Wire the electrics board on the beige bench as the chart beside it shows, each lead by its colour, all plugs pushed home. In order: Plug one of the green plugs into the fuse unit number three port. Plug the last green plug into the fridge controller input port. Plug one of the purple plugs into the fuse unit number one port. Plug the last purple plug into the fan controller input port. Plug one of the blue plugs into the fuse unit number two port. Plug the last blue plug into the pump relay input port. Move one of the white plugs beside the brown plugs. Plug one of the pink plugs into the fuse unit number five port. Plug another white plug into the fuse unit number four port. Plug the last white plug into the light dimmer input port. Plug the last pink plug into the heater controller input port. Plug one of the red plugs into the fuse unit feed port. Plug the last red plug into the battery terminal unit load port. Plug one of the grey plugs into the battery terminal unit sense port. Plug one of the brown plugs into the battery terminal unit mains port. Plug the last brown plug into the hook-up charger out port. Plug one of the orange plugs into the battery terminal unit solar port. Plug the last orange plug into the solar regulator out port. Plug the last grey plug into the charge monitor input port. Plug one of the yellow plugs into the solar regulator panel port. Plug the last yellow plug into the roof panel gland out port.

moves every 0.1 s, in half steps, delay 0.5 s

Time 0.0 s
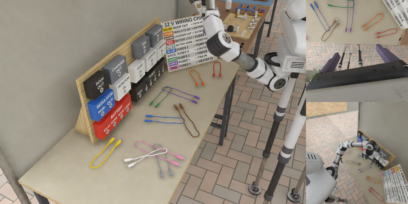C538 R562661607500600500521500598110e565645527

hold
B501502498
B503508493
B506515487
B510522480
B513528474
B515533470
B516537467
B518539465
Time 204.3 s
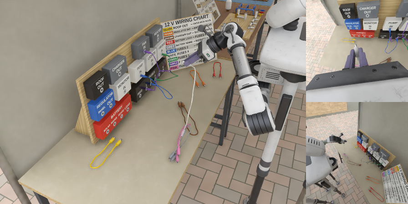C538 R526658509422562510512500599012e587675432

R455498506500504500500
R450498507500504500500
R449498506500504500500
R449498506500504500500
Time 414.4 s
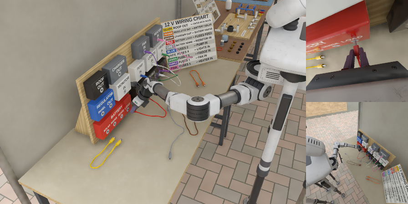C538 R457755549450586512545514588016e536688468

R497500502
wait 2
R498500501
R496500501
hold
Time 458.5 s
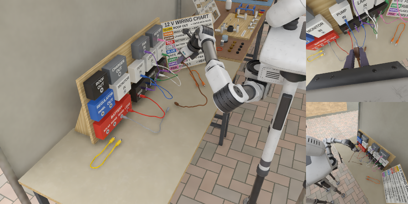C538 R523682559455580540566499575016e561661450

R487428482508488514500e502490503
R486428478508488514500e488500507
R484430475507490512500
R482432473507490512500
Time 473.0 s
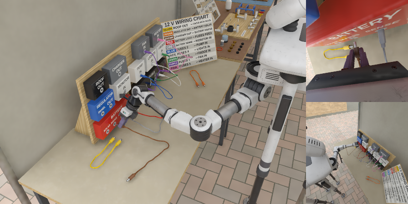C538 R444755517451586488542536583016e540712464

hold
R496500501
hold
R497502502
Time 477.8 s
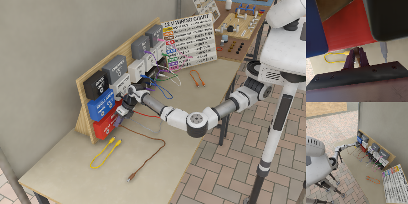C538 R438755520451586488542535583016e536712470

hold
R488502504
hold
hold
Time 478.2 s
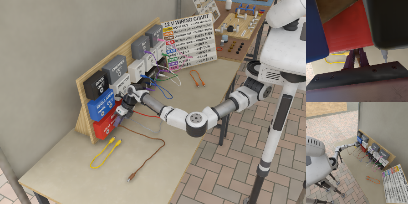C538 R438755520451587488542535583016e536712470

hold
R490502503
R494502502
R499502498
R503502498
R505500496
R506500495
R505500496
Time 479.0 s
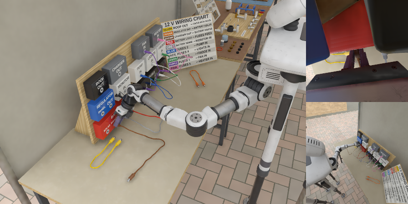C538 R438755520452587488542535583016e536711471

hold
R503500498
hold
R503500498
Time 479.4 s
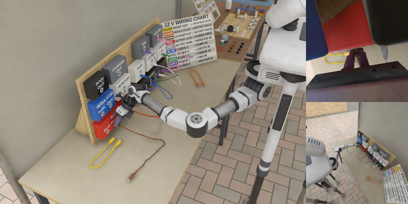C538 R438755520450586488542536583016e536712469

R502500499
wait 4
R503500498499500498515
R503500498500500500512
hold
hold
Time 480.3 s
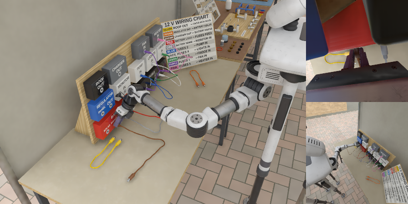C538 R438755520450586488542536583016e536712470

hold
R500500500
R506494501
R518480501
R533462490502498499500
R544446475504494499500
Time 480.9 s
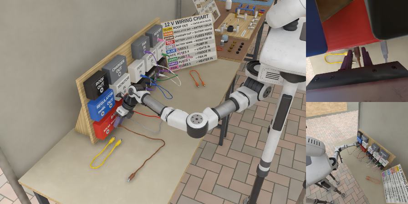C538 R438755520450586488542536583028e537712469

R547440460507490500505
R547444450509486498500e537490452
R544452442510482497500
R539464438512478499497
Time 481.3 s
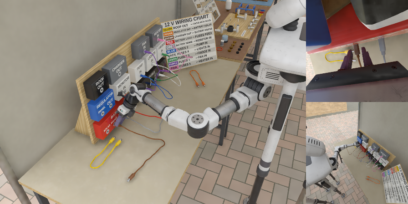C538 R441752520450586488542536583028e537711468

R529478438512474499500
R517494442512470499500
R509506446510468500500
R509510446508466501500e518516487
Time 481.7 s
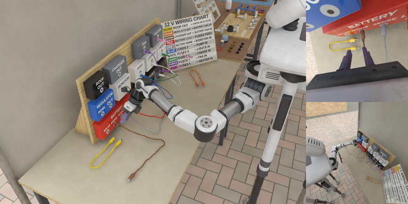C538 R451740511452587489535531588033e543707458

R510508447508466501500
R510506447510468500500
R508506447510468503500
R509508448510468503500
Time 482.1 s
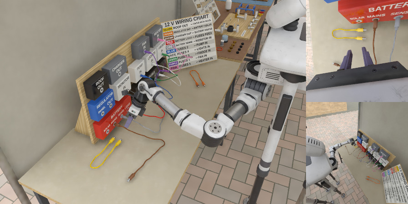C538 R456737496455588487513522597030e551708450

R510508447508468504500
R509508446508468504500e520520490
R509510446509466506500
R508508447509466506500
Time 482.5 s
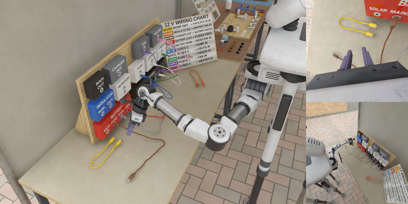C538 R458738486458589483492515598030e554710448

R509508446508468507500
R509512446505468506500
R508524444504466505500
R506538441501466504500
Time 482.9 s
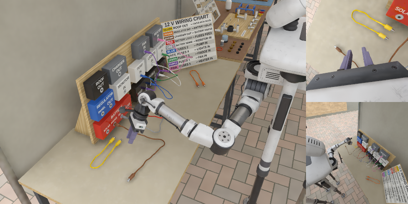C538 R460740475460589478468508594030e559713445

R506548438498466504500
R505548434497466502500e507526502
R504542442497470502500
R503532458498478501500
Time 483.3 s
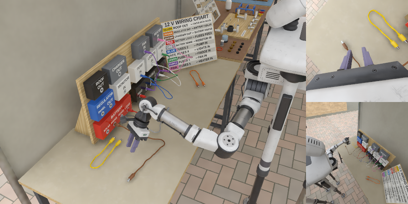C538 R462742463461588473445501584030e563716443

R502520473498486501500
R502508489
R500502497
hold
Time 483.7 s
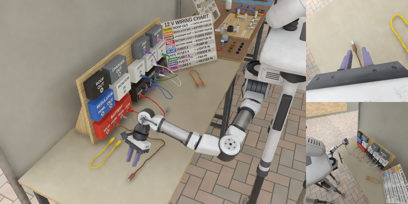C538 R463752449467587463426500567030e565721443

hold
R500504500
R498508501
R498512501500498500500
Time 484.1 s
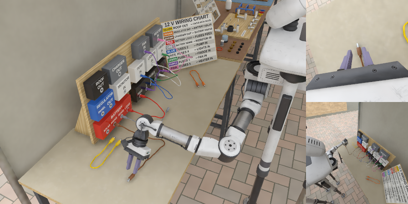C538 R463756444470587460420500560030e566723443

R498512501
R500510500498498501500
R500510500
R499510498
R499510498500498500500
R498510501
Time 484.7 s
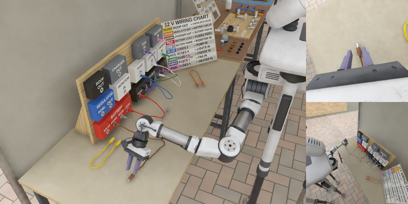C538 R463757445470587460420500560030e565723443

R498512501
R497512500498498501500
R499512498
R500512500
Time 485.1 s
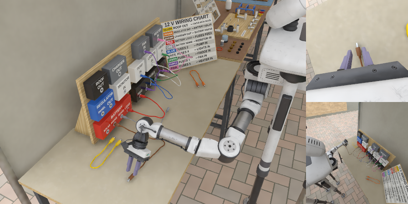C538 R462760444470586459419500559030e565725444

R502510499
R502510499
R500510500
R500510500
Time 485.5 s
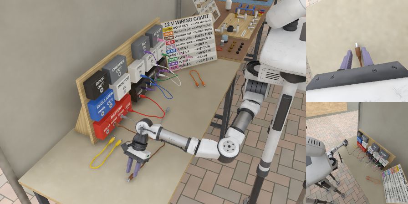C538 R462762444470586458419500558030e565725444

R500510500
R500508500
R501506502
R501504502
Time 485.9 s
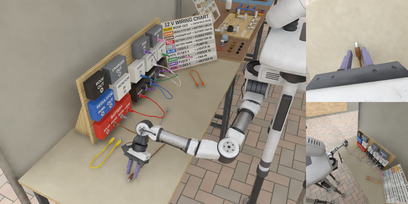C538 R462764444470586458419500558030e566726444

R500502500
R500502500
R500502500
R500502500
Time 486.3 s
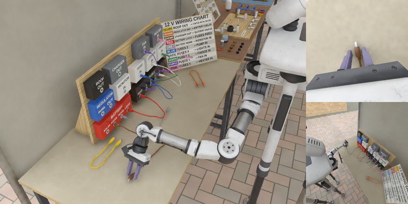C538 R462767444470586458418500558030e566727445

hold
hold
R498502501
R498504501
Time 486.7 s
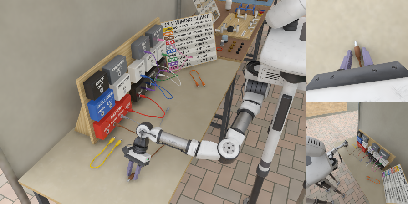C538 R462767444470586458419500558030e566727445

R500504500
R500500500
hold
hold
hold
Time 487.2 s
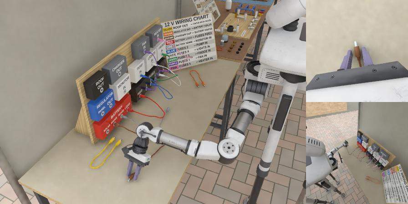C538 R462768445470586458418500558029e566728445

hold
hold
R500500500500500500470
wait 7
R502486503
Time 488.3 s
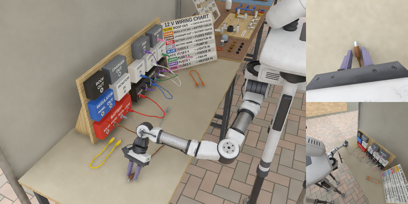C538 R462768445470586458419500558022e566728445

R506468508500502500500
R510448513500504500500
R513434518500506500500
R514428519501506502500
R514430519502506499500e501476492
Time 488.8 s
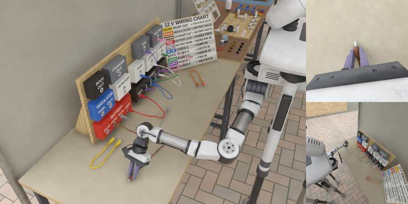C538 R462767445470586458419500558015e566728445

R516436521502508499500
R518440527500512500500
R521438532498514501500
R525438534498516501500e514452482
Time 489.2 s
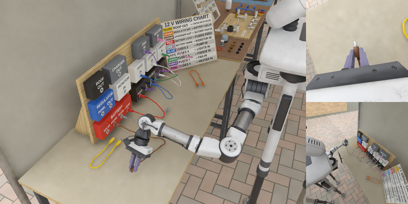C538 R465755448469585459421500561015e567723443

R525440534500518500500
R526440531500518500500
R525440534500516500500e514446485
R525438534500516500500e518436484
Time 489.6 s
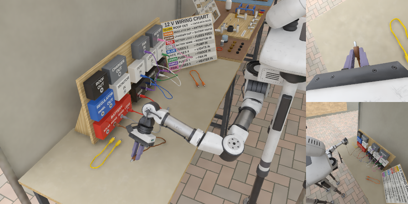C538 R468741453465586462425500566016e567718440

R525438534500516500500e514442489
R522438533500516500500
R522442533500516500500e515448494
R522440533498518501500
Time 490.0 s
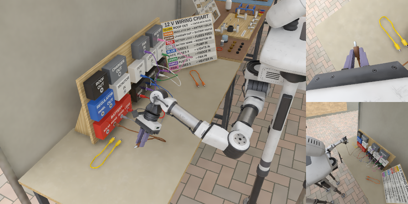C538 R474728460460585466434500575016e570709437

R524440532498518501500e515454496
R524440532501516502500e519446498
R523442538500520500500
R524444542500524500500
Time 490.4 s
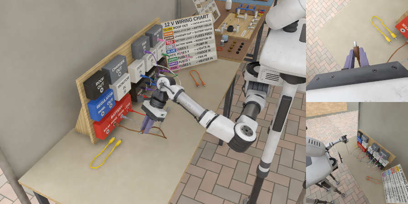C538 R479715467456585470444500583016e573697435

R520450550498528501500
R517454552498530501500
R515454556497532500500
R516454558499532498500
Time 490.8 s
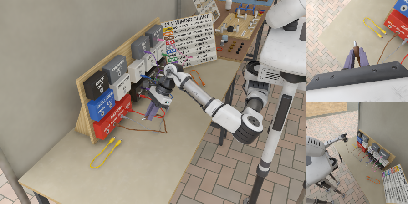C538 R485702474451584476455500589016e577685434

R514454559500532500500
R514454559498534501500
R516454558498534501500
R516454558498532501500
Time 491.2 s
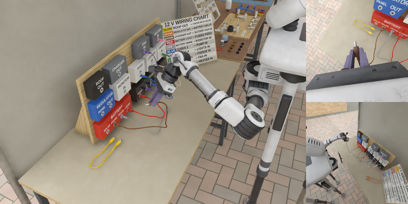C538 R489691485447583486475501597016e578680434

R504462562497530500500
R491476564496530498500
R474496562496526498500
R463512558496522498500
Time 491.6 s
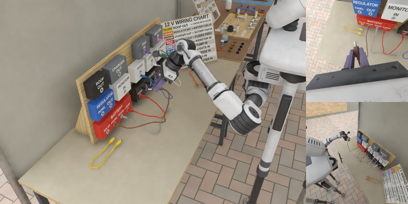C538 R493681498444583498500502600016e574676437

R456518555496518498500
R454520555495518496500
R451522552496516498500
R450524547497514500500
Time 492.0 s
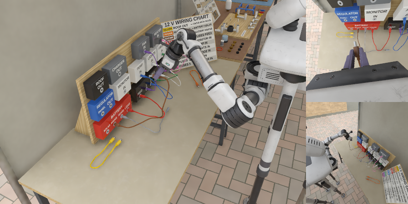C538 R493674511446583509522505597016e568672441

R448530541497510500500
R446534535498506501500
R443536530500506500500
R443534528
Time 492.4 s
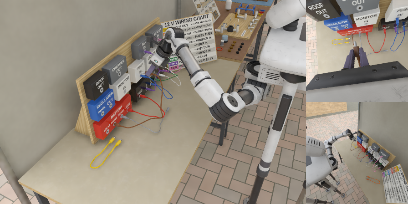C538 R483678524449585513536507593016e558672449

R454528522501504502500
R468520517
R483510508
hold
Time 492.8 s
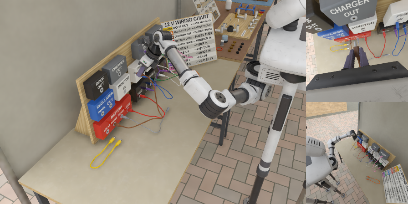C538 R472685532450585515542509590016e549673456

hold
hold
R498500501
R495500504
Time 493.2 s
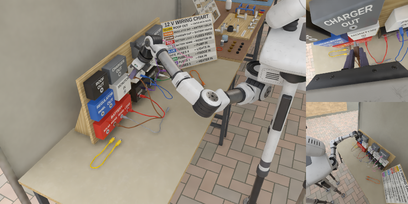C538 R463690537451585517545508589016e543676461

R493500508499500498500
R492500506
R491500504
R491500504
R492502506
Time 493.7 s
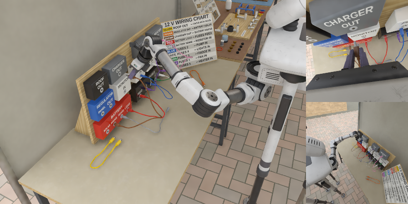C538 R462691537450585517545508589016e543676462

R490502507499500498500
R489500506
R491500504
R491500504
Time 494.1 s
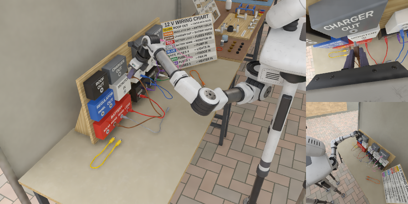C538 R460691539451586516545508589016e541676464

R490500507
R490500507499502498500
hold
R498500501500500500500
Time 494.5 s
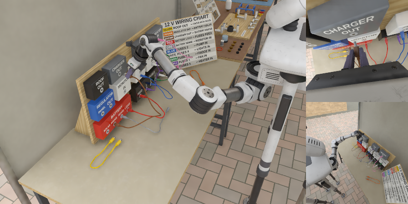C538 R458691540452586516545509589016e540675466

hold
R500500500
hold
hold
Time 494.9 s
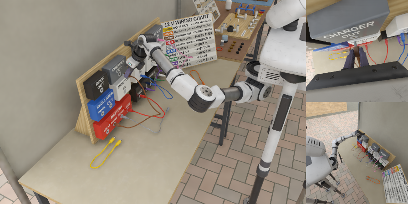C538 R456691541452586516546509589016e539675468

R497500500
R496500501
R496500501
R496500501
R496500501
R496500501
R496500501
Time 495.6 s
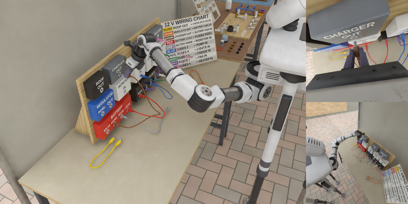C538 R456691541452586516545509589016e539675468

R496500501
R497500502
R497500502
hold
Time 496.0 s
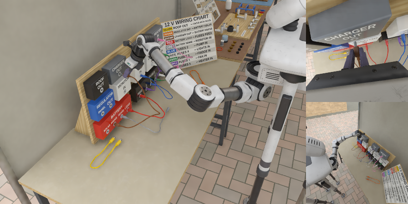C538 R455691541452586516546509589016e538675469

R498500501
hold
R498500501
hold
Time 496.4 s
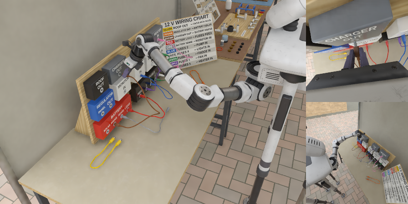C538 R454691542452586516545509589016e538675470

R497500500
R497500500
R498500501
R498500501
R497500502
hold
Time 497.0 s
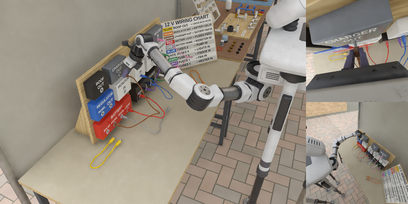C538 R454691542452586516545509589016e538675470

R496500501
hold
hold
R497500500
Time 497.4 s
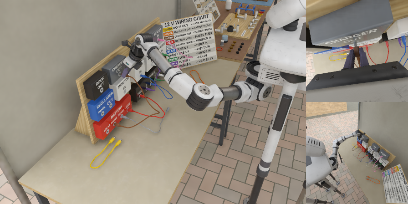C538 R453691542452586516546509589016e537675471

hold
R500500500500500500500
hold
hold
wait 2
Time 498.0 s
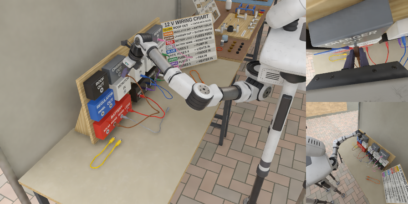C538 R453691543452586516546509588015e537675471

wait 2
R497500500
R493500500
R490500503500498500500
R488500504
hold
R494500502
R493500500
R491500502
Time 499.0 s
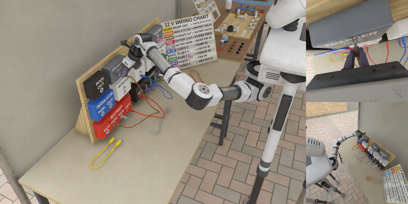C538 R452691543453587516546508588015e537675472

R490500503
hold
hold
R490500503
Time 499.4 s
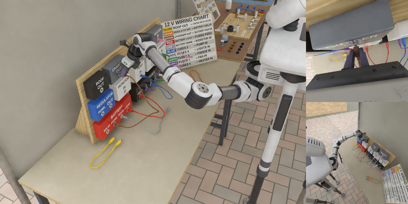C538 R451691543453587516545508589015e536674473

R488500504
hold
hold
R491500502
R490500503
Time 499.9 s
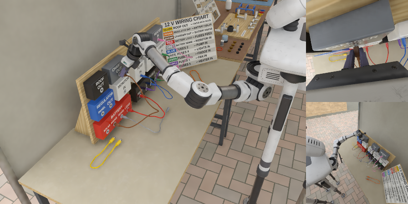C538 R451691544453587516546508589015e536674474

hold
R490500503
hold
hold
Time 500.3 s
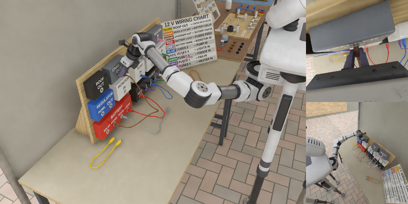C538 R450691544453587516546508589015e535674474

hold
R494500502
R497500500
R500500497
R503500498
R505500496
hold
